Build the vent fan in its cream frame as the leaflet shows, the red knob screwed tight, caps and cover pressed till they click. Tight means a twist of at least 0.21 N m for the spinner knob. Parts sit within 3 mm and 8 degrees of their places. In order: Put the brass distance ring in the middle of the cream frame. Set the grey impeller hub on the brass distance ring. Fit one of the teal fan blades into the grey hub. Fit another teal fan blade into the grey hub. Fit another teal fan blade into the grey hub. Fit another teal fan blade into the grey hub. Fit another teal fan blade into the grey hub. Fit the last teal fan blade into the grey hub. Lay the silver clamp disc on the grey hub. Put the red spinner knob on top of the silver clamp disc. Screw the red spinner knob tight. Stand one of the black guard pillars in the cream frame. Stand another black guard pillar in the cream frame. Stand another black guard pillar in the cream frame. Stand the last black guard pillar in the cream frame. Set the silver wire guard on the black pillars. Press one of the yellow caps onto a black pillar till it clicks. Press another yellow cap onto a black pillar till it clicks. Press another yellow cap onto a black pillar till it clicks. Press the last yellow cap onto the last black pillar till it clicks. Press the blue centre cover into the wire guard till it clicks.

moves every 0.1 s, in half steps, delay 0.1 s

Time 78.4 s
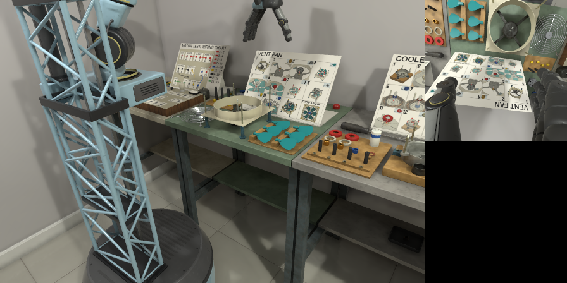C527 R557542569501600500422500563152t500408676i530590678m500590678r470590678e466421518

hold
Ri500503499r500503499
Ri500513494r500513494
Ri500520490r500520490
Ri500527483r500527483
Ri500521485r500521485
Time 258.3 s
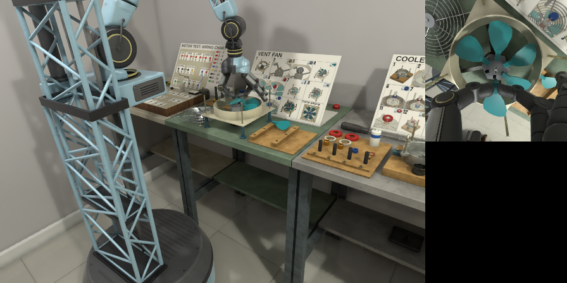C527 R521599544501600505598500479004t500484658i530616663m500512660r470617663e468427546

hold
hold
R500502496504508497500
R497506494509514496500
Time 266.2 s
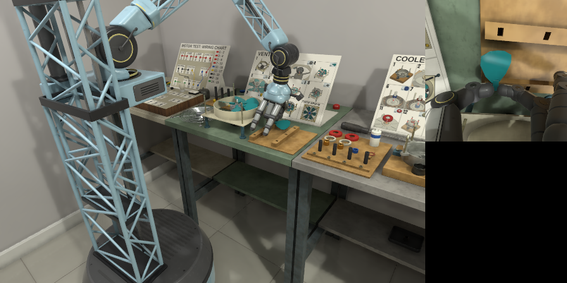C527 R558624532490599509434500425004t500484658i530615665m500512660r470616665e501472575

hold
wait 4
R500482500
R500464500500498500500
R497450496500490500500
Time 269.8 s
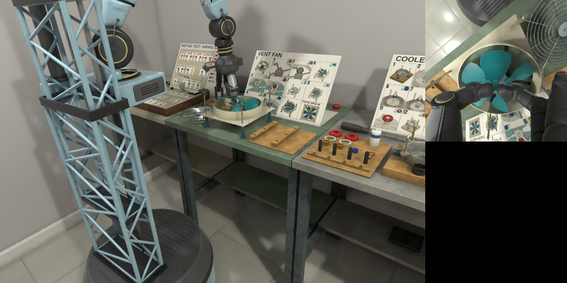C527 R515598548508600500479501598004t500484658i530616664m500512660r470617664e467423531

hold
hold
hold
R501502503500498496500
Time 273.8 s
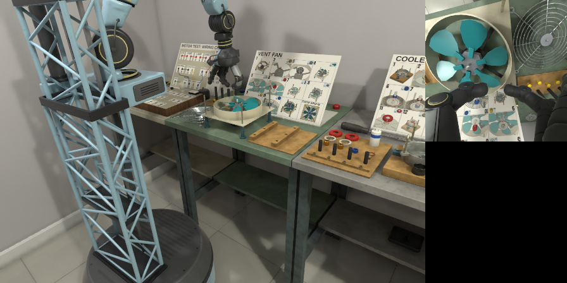C527 R517592571509599505442501581028t500473658i530625657m500524660r470617663e465422534

R518486627501450503500
R514498627499452502500r500505496
R508514626499456502500
R502526627499462502500r500506495
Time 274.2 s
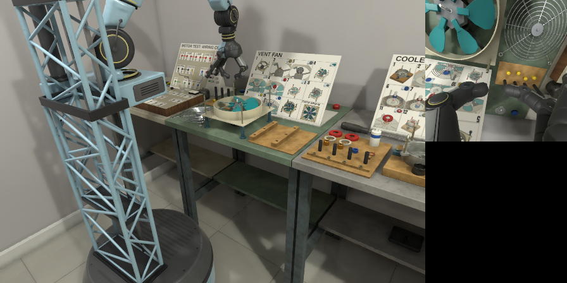C527 R520590597505600506417501556027t500474658i530625657m500524660r470617663e470427540

R504534624499466502500r500505496
R512538621500470500500r500505496
R530538615500474500500
R550538608500480500500
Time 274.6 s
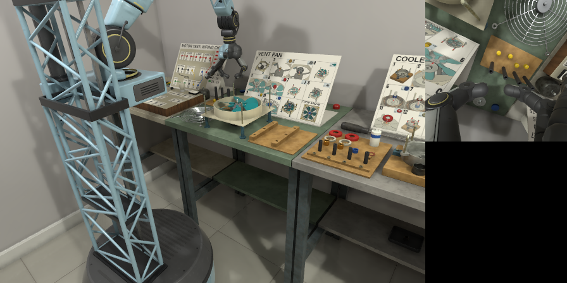C527 R522597622502600505406500535027t500474658i530625657m500524660r470624658e480437554

R574538592500486500500
R591540579500492500500r500502498
R595548567
R590558564503502499500
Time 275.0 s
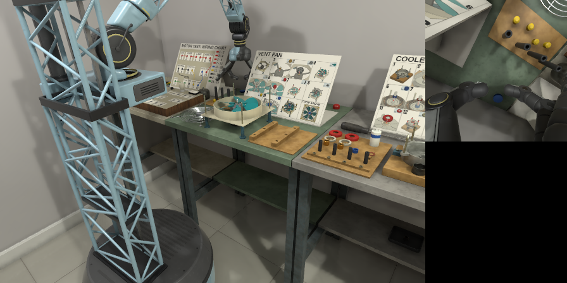C527 R537605641501600504403500526027t500474658i530625657m500524660r470623659e492454565

R574570560503506499500
R558572556502508497500
R538564547502508497500r500503497
R523550536502506497500
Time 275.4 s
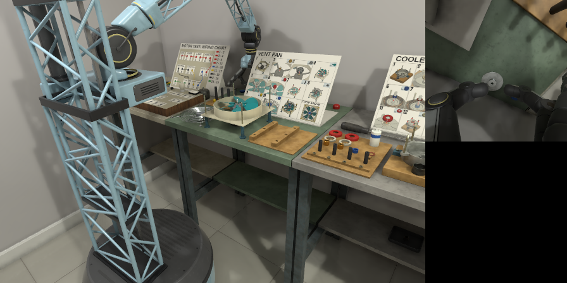C527 R552619653501600504404499529027t500474658i530625657m500524660r470623659e502473574

R511528518
hold
hold
hold
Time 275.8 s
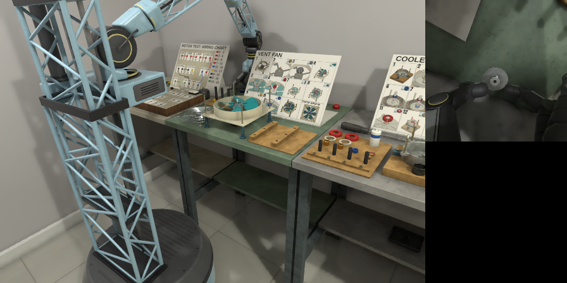C527 R554624656501600505405500531027t500474658i530625657m500524660r470622659e504481578

R501512498
R502524497
R502528497
R503520499
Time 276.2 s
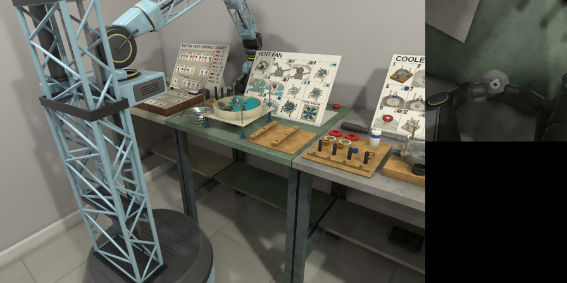C527 R554627656502600505405500531027t500474658i530625657m500524660r470622659e504482579

R500510500
hold
hold
hold
Rt500502500m500498500r500502498
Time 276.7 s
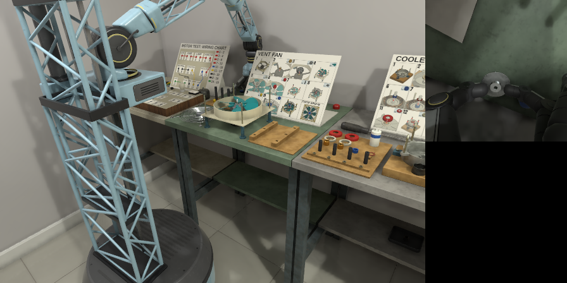C527 R554629656502600505405500531027t500474658i530625657m500524660r470622659e505484579

Rt500505500m500494500
hold
Rt500504500m500494500r500503497
Rt500503500m500494500
Rt500503500m500494500
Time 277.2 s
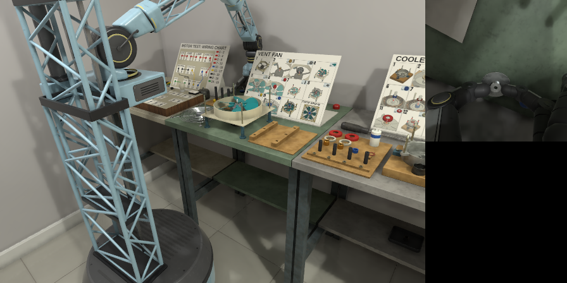C527 R554629656502600505405500531017t500478658i530625657m500518660r470621660e505484579

Rt500499499m500499499
Rt500501498i500498502m500496497r500503497
Rt500504497i500493506m500493495r500499501
Ri500493506m500493496r500496503
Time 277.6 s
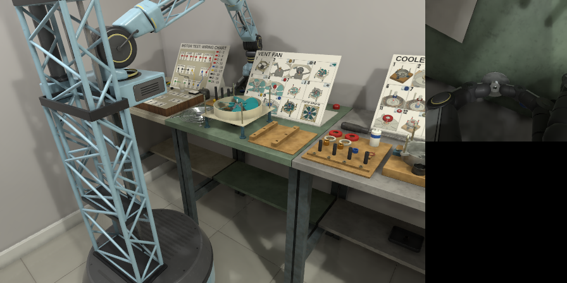C527 R554629656502600505405500531014t500478658i530624658m500516660r470620661e505484579

Rt500506497i500492506m500491496r500494505
Ri500492506r500493505
Rt500507497i500492506m500490495r500492506
Ri500492505
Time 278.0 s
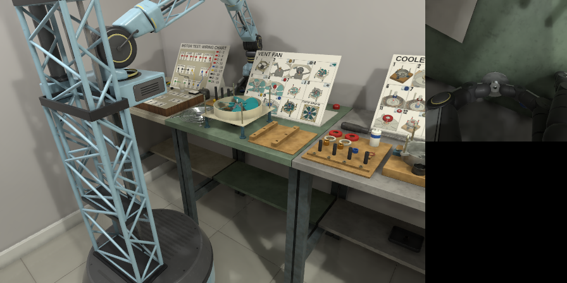C527 R554629656502600505405500531014t500478658i530614666m500515660r470613667e505484579

Ri500492505r500494504
Ri500506496m500490495r500502498
Ri500506496r500502498
Ri500506496r500505497
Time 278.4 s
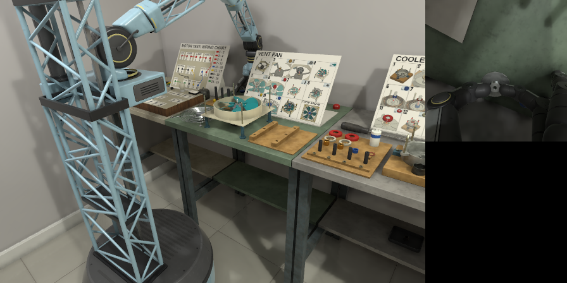C527 R554629656501600505405500531013t500479658i530613666m500516660r470609669e505484579

Rt500506497i500506495r500506496
Ri500506495r500506496
Ri500505495
Ri500505496r500502498
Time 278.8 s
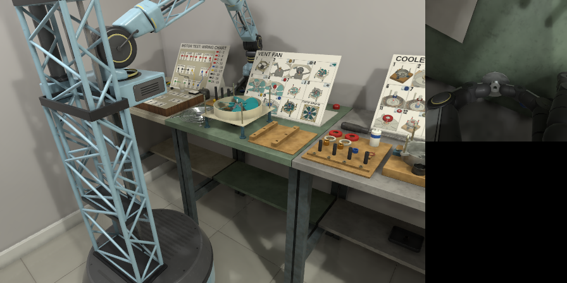C527 R554629656502600505405500531013t500479658i530620661m500516660r470616664e505484579

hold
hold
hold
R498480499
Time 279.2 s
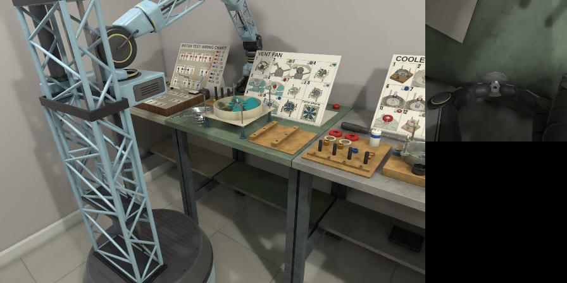C527 R554629656502600505405500531013t500479658i530624657m500516660r470613667e505484579

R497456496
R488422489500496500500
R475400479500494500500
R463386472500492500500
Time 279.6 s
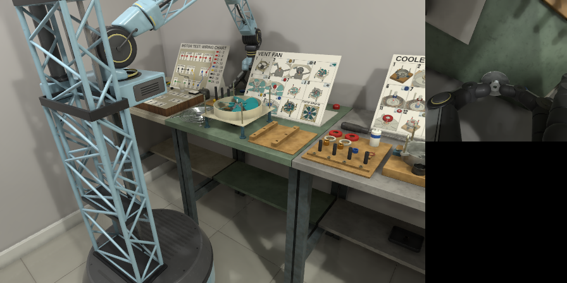C527 R552618654502600505405500530007t500481657i530624657m500511658r470612667e503478577

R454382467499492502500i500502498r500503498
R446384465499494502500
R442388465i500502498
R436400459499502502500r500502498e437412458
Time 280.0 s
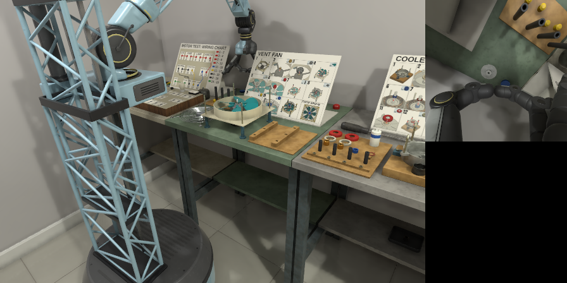C527 R543595648502600506403501525000t500484655i530624657m500506655r470614666e495458567

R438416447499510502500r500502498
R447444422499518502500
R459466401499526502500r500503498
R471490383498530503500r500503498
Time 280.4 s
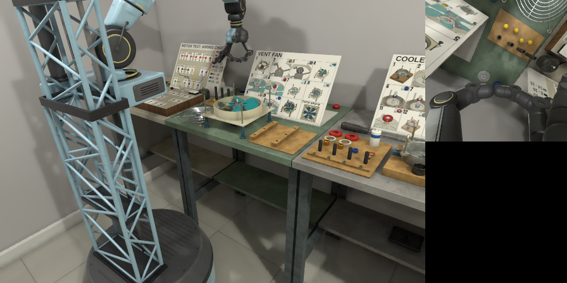C527 R531580635503600506406501533000t500484655i530625657m500506655r470612667e481440557

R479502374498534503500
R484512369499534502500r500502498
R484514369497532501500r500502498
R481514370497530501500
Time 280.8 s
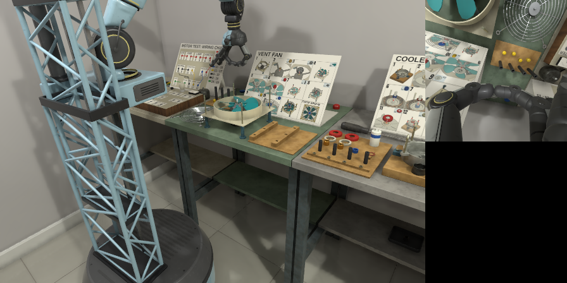C527 R527581610504600506416500554000t500484655i530624657m500506655r470614666e473430545

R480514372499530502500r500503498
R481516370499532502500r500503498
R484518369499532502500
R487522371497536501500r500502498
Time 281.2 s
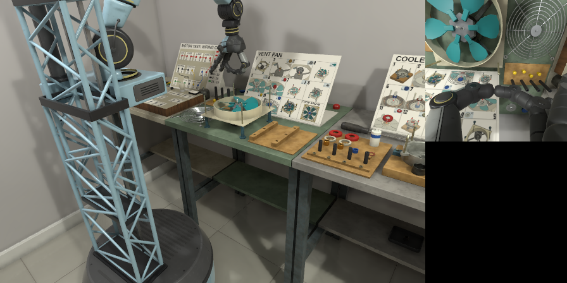C527 R523584583504600504430500572000t500484655i530625657m500506655r470614666e467424535

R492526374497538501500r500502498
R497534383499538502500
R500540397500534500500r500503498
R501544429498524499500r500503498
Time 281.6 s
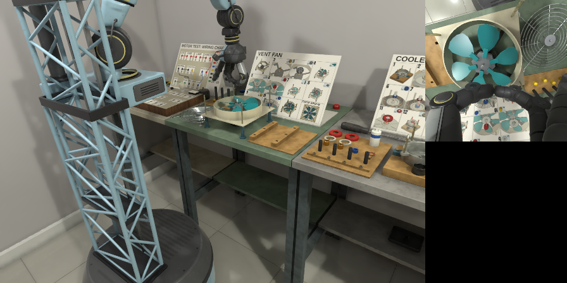C527 R521590558504600503451499587000t500484655i530624657m500506655r470612668e465422527

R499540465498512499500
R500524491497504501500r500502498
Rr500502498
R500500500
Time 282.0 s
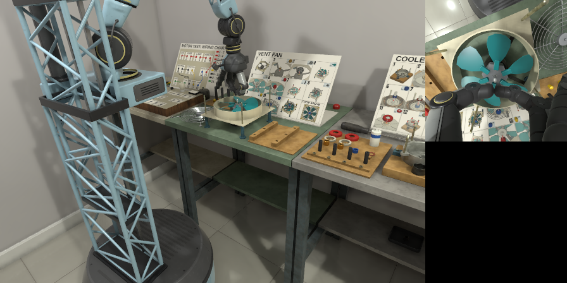C527 R521597551504600502459500591000t500484655i530624657m500506655r470613667e471424526

Rr500503498
R500500504500498500500t500498503i500501499m500509505r500510492
R494496524500486500500t500495503m500512505r500510492
R490492551500470500500t500492502m500514503r500507494
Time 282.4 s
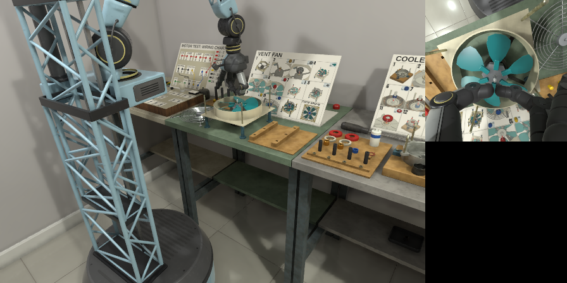C527 R521597551504600502458500591003t500483657i530624657m500510658r470616665e471424527

R492484585500454500500t500491501m500511501r500505496
R497478608500446500500r500505496
R502476618500446500500
R503480621502450501500r500504496
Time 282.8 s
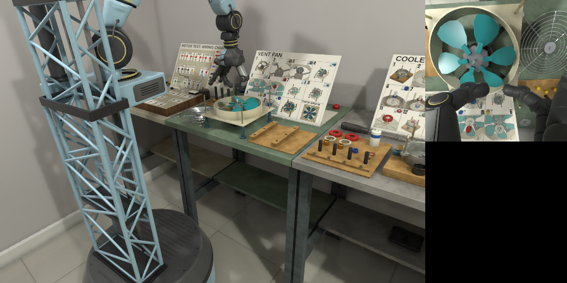C527 R520593569504600503431500572024t500475658i530624658m500523660r470621660e470424530

R500490624502456501500
R495500623503460499500
R491508623503464499500
R491514623503468499500
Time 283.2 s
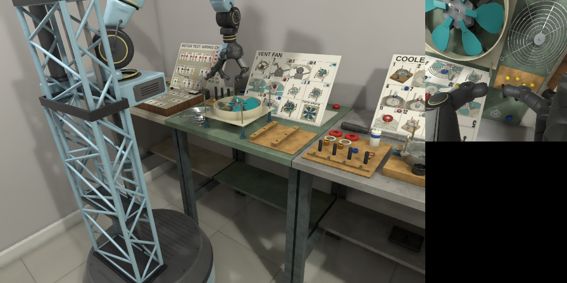C527 R520591595502600504412500547026t500474658i530624658m500524660r470624657e474428538

R499520621500472500500
R510526620500474500500
R530530613500476500500e542558565
R550534604503478499500e549564560
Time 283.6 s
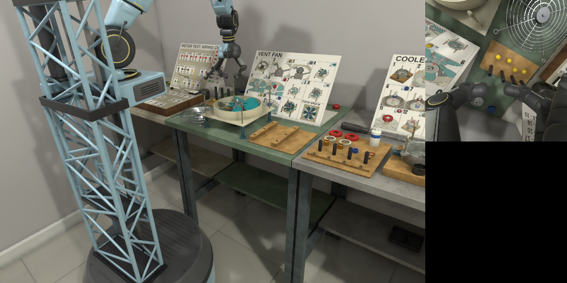C527 R520596620501600504404500529027t500474658i530624658m500524660r470624657e481437551

R570538592503484499500
R580544582503490499500
R585554573503500499500
R581562568501510498500
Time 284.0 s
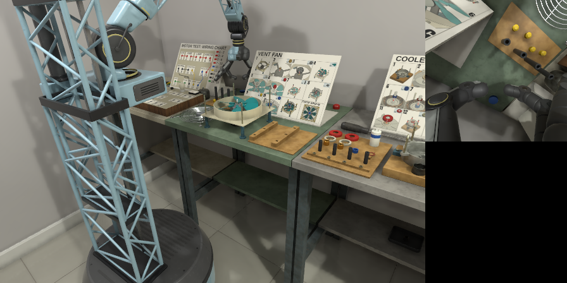C527 R535604638500600504402499519027t500474658i530624658m500524660r470624657e492452562

R574572564502520497500
R565576559502526497500
R549566548502526497500
R533550532501522498500
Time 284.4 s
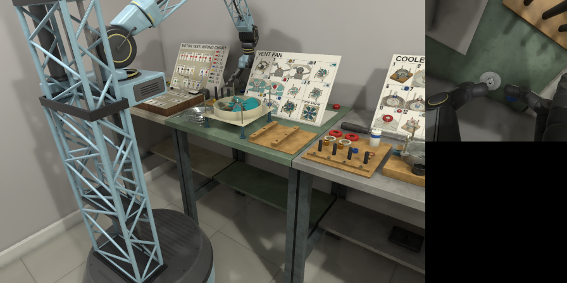C527 R548617650501600504405499530027t500474658i530624658m500524660r470624657e501471574

R514526517501514498500
R507510504
hold
R501498498
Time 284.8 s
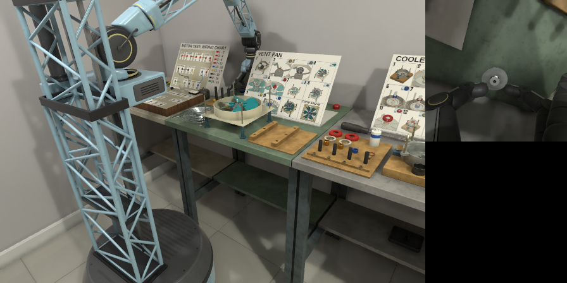C527 R552624654501600504408500540027t500474658i530624658m500524660r470624657e502479579

R501498498501500498500
hold
R500506500
R500520500
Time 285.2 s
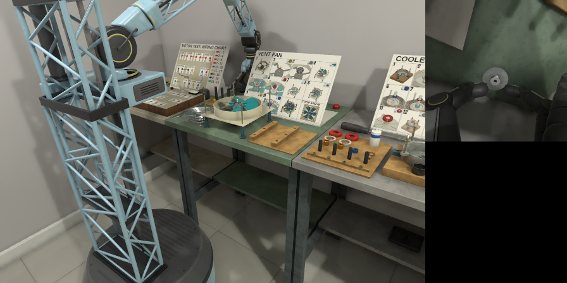C527 R552623654502600505408500540027t500474658i530624658m500524660r470624657e502478579

R501530498
R501526498
R500518500
hold
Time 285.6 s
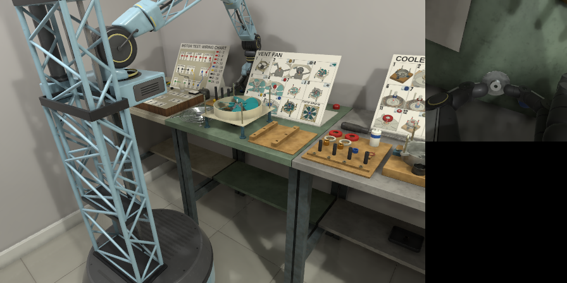C527 R552628654502600505408500540027t500474658i530624658m500524660r470624657e503481580

hold
hold
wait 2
R500502500
hold
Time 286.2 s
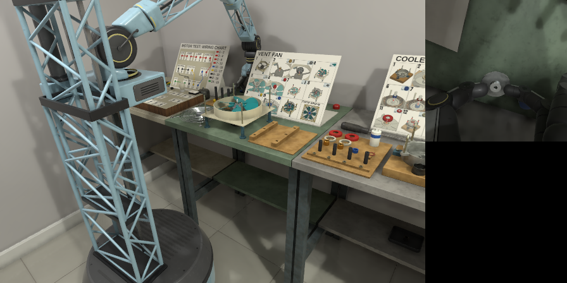C527 R552629654502600505408500540027t500474658i530624658m500524660r470624657e503482580

R500502500
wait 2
Rt500505500i500501499m500496500
Rt500506500m500495500
Rm500495500
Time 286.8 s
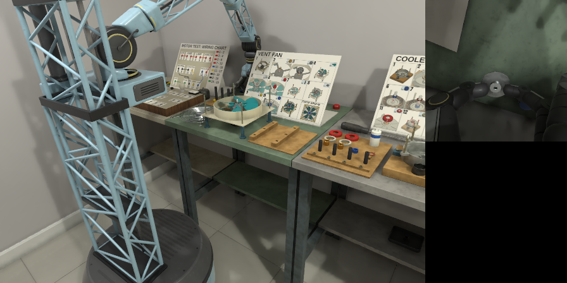C527 R552630654502600505408500540023t500476658i530623658m500522660r470624657e503482580

Rt500504500m500495500
Rt500498500m500495500
Rt500499499m500498499
Rt500501498i500499501m500496497r500496504
Rt500503498i500497502r500494505
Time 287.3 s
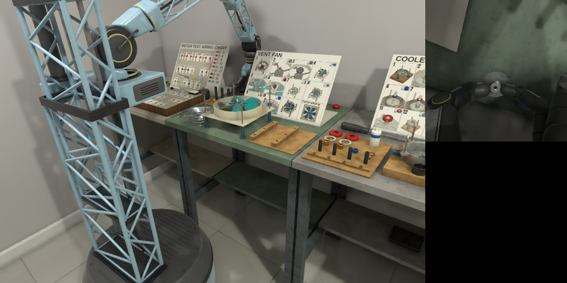C527 R552629654502600505408500540016t500477658i530623659m500517661r470624657e503482580

Rt500504498i500496503m500496498r500493506
Rt500503499i500496503r500494504
Ri500493505r500494505
Ri500493505r500494504
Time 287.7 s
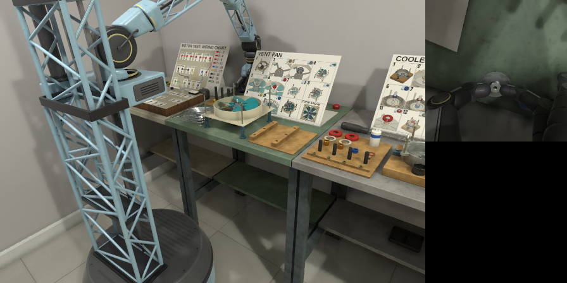C527 R552629654502600505408500540014t500478657i530619662m500517659r470617663e503482580

Ri500494504
Ri500506495r500506495
Rt500503499i500506495r500506496
Ri500506495r500506495
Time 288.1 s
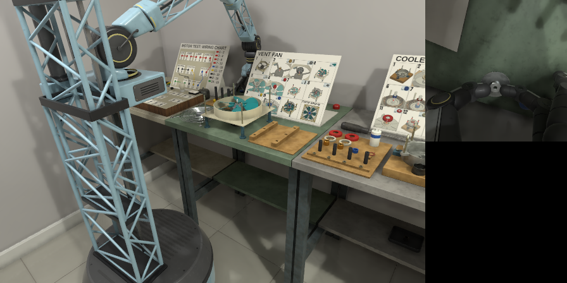C527 R552629654502600505408500540014t500479657i530614665m500517659r470613666e503482580

Ri500505496r500506495
Rr500506495
hold
hold
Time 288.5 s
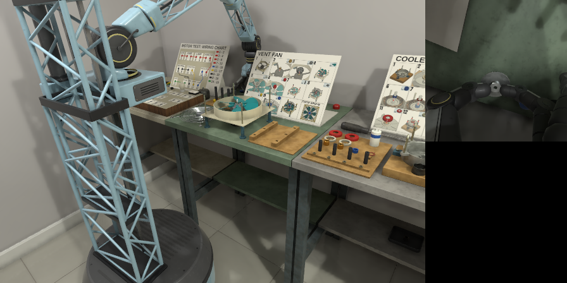C527 R552629654502600505408500540014t500479657i530622659m500517659r470622659e503482580

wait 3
R500496500
R500488500
R500482500
R500482500
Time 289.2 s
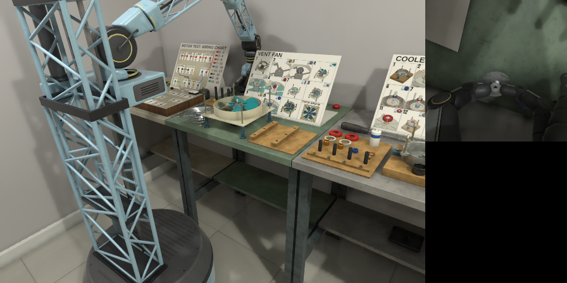C527 R552628654502600505408500540014t500479657i530622659m500517659r470624658e503481580

R500488500
hold
hold
hold
R500476500
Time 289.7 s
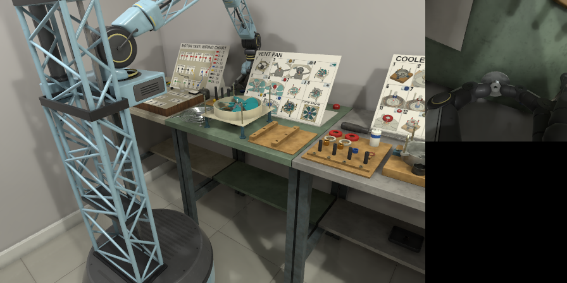C527 R552626654502600505408500540014t500479657i530622659m500517660r470624658e503480579

R500448500
R500418500
R501406498
R503398499
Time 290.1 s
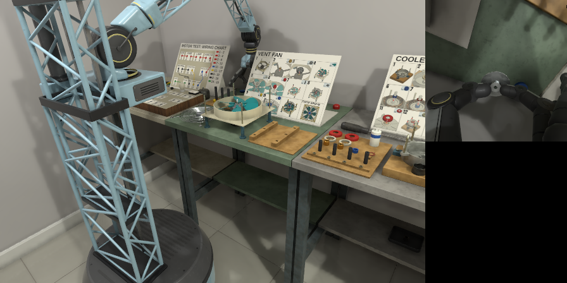C527 R552614654503600505408500540014t500479657i530622659m500517660r470624658e501474577

R501396498
R498394499
R499396502
R502396501
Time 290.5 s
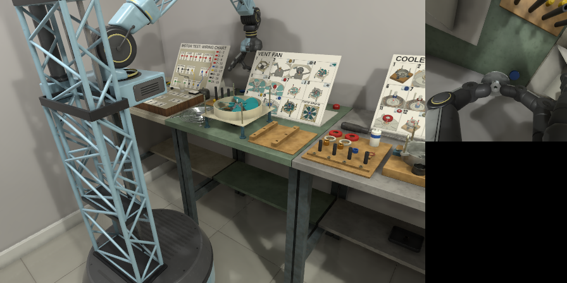C527 R552593654503600505408500540014t500479657i530622659m500517660r470624658e496462571

R502396501
R500396500
R500396500
R502396501
